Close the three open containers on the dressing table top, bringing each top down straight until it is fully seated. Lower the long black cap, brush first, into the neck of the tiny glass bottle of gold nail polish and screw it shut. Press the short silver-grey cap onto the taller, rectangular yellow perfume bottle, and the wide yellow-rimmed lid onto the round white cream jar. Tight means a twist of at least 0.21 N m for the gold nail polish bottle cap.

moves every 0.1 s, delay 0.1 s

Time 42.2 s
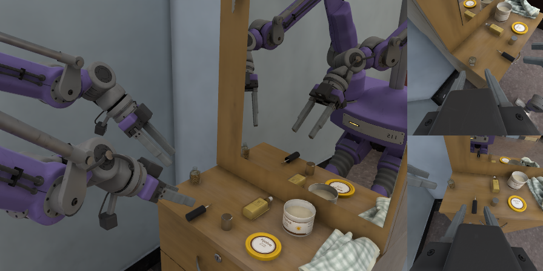C527 R490625414556564553569500427042e425526304 L481626452567573491491496400046e380535384

L509508504502507493500
R500500500 L505505502501504496500
L503503501500502498500
L501501501500501499500
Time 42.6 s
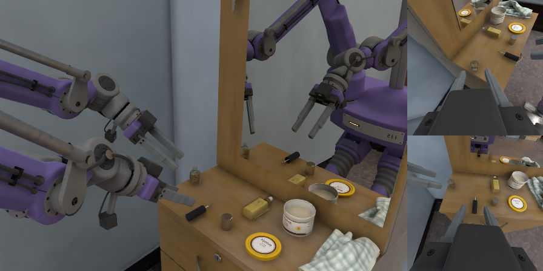C527 R490625414556564553569500427042e425526304 L485629454573567486481500402046e383540390

L500501500
hold
hold
hold
R501503501503500497500
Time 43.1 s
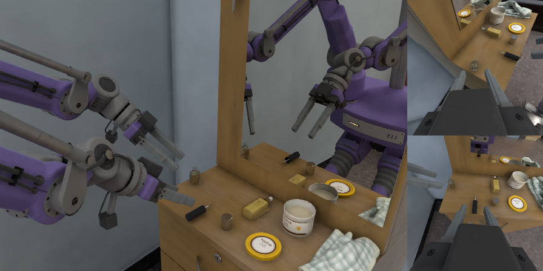C527 R490625414556564553569500427042e425526304 L485629454573567485481500402046e384540391

R503506502506500493500
R504508503509500490500
R504509504512501488500
R504509504512501488500
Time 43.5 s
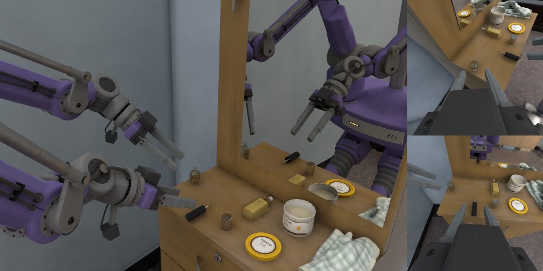C527 R491627415561554558569500427042e427528309 L485629454573567485481500402046e384540390

R503509504512500488500
R503509503512500487500
R503509503512500487500
R503509503512500487500
